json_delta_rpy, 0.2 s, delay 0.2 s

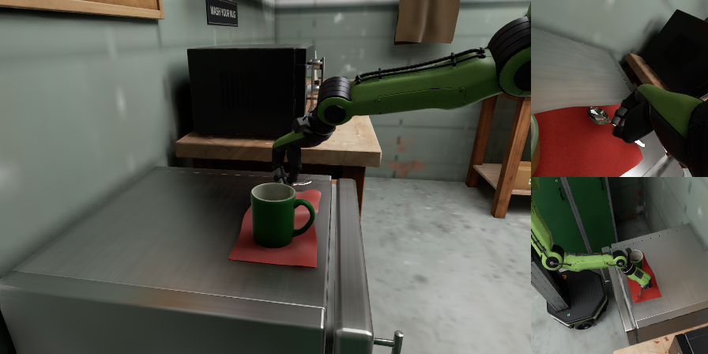R 483 -431 52, 6 1 -100, 72 -69 4, 2, tips 15 38 123, 23 55 125, 7 55 125, -10 42 58. Camera 389 282 354, 18 -91 -37, -98 -19 -2

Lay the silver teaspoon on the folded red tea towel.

{"arm": {"position": {"x": 2.8, "y": 7.0, "z": -6.6}, "rotation": {"roll": 0.1, "pitch": 0.0, "yaw": 1.9}, "grip": 0.00}}
